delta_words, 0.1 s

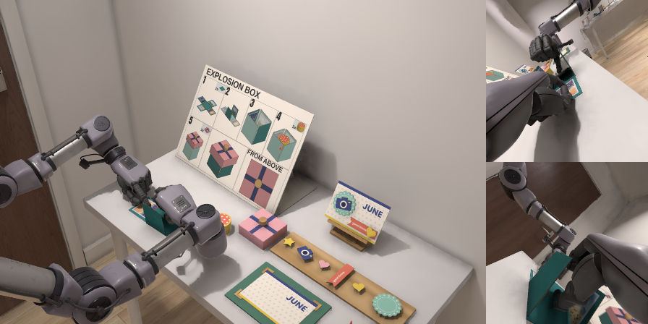R -235 914 1073, -44 57 70, -47 -81 36, 17, tips 15 7 120, 21 35 72, 5 43 74, -11 40 67, -27 37 59. L -309 983 1154, 21 96 -17, -74 27 62, 0, tips 33 -78 95, 26 -110 121, 5 -40 64, -11 -37 59, -27 -36 55. Base. Camera 974, -1 59 81, 100 1 0

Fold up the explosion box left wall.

R right 3 down 15 near 4 close 1t500500500i500500501m500500500r500501499l500500500 L left 2 down 4 tipaway 1 tipleft 1t500500500i499505503m500500501r500500500l500501500 B500500500
